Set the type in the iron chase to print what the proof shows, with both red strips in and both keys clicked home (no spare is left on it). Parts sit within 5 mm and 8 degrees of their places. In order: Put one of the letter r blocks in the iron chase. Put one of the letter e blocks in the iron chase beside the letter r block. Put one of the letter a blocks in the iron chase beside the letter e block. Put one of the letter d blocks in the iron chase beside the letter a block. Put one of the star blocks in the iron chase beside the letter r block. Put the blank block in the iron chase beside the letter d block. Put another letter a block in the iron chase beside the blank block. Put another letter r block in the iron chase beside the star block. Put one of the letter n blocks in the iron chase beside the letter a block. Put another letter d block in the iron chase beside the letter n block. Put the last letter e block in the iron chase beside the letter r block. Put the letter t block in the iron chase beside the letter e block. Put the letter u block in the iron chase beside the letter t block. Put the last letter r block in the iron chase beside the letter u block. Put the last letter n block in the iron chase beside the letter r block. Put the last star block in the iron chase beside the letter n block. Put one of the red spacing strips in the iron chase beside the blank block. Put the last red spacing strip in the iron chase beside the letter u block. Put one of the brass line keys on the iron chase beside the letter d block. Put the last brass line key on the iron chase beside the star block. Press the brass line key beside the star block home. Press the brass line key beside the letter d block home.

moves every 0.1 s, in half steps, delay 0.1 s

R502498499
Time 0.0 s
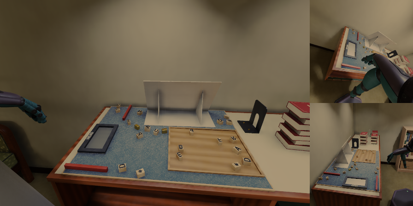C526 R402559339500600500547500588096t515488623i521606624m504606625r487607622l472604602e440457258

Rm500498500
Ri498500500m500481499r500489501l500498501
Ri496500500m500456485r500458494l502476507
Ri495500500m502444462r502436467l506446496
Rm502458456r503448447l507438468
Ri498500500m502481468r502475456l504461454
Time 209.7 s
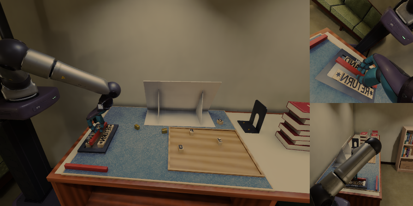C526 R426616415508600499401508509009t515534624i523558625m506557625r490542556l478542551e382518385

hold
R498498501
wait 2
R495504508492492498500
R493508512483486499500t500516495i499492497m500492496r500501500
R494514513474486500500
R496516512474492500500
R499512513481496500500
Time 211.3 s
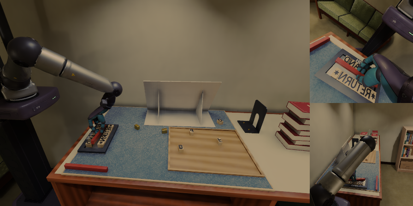C526 R426619418509598483400509500009t515533624i524557625m506557625r490543556l478542551e388517392

R498494501t500497500i500503500m500503500
R498476494500506500500t500495500i500505500m500505500
R498458482501516502500t500492500i500510500m500510500r500499502l500499501
R499456455504542502500t500494500r500498506l500498505
R501468428508568502500r500499504l500499504e457504449
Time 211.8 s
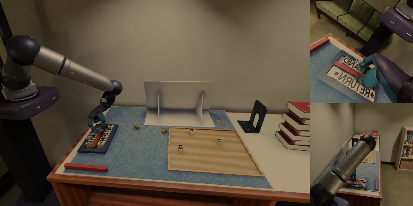C526 R426616417508598483400509503020t516528624i524563625m507563625r490542557l478541551e386515392

R504484404510590501500r500499503l500499503e447518434
R502494394512598500500r500500502l500500502e442526430
R502500389512602500500e438528431
R500500390512604497500r500500502
R502500389511604495500r500500502l501500502
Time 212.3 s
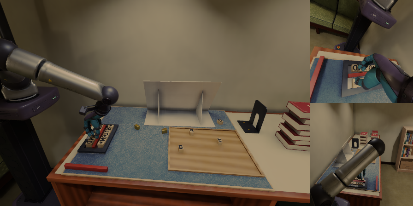C526 R426612398498599489421505561028t515525624i524568625m506568625r490541562l478540557e375518379

R500502390510602493500r500500502
R499502393509600492500r500500502
R499506400506594491500t500501500l500500501
R497518418505578492500r500499501
R498528442503556493500l500499501
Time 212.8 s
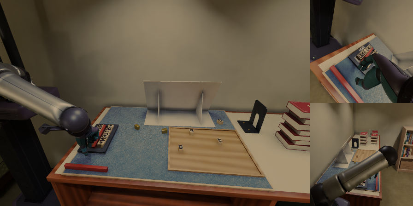C526 R427613375497600498486501599028t515525624i524568625m506568625r490541565l479540559e359522367

R498524468502532496500
R500512488501514497500
R499504498
hold
hold
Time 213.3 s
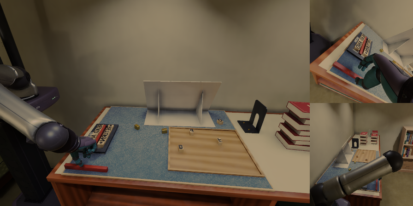C526 R427617367500600501512499599028t516525624i524568625m506568625r490540566l479539560e354524364

hold
R497514502
R497530502
R497542502
R498540501
R498528501
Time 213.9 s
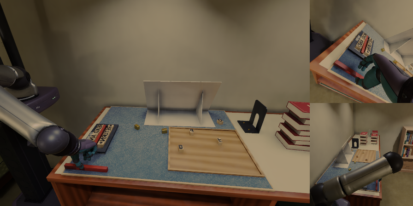C526 R427621367500600500512500599028t516525624i524568625m506568625r490540566l479539560e354527363

hold
hold
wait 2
Rt499505500i500496500m500496500
R498500504
Rt500505500i500495500m500496500
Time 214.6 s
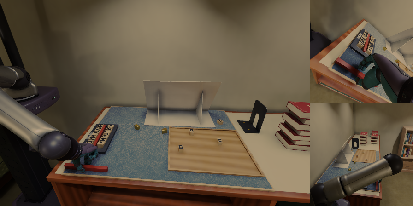C526 R427625367500600500512500599026t515526624i524568625m506567625r490540566l479539560e355529363

Rt500504500i500495500m500495500
Rt500504500i500495500
R498498501t500504500i500495500m500495500
Rt500505500i500495500m500495500
R498494501t500499500i500497500m500495500
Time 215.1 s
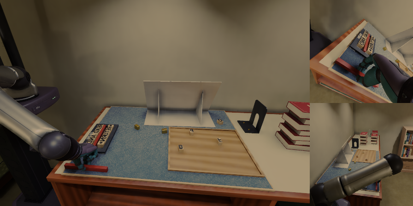C526 R426625367500600500512500599012t515533625i524560625m506560625r490540566l479539560e355529363

R498470501t500505498m500499499
R499444503500498500500t501512496i499496498m499497498r500501498l500501498
R503428515500488500500t502520493i498494497m499495496r500500497l501500497
R506430532500474500500i498493497m499493497l501501497
R516450561500444500500i498491497m500492496r500500497l501501497
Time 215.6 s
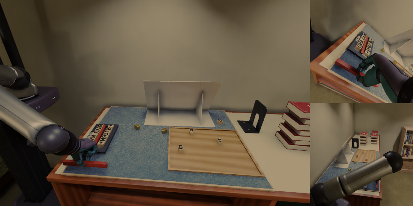C526 R427618367500600500510500599009t515535624i524559625m506559625r490540564l479539558e354525364

R526472588500416500500t502516495r500500497
R532488608498396501500l500500498e596514545
R533494617498388501500i499491497r500500497l500500498
R534496621500386500500
R534498621500384500500m499492497r500501497l500501498
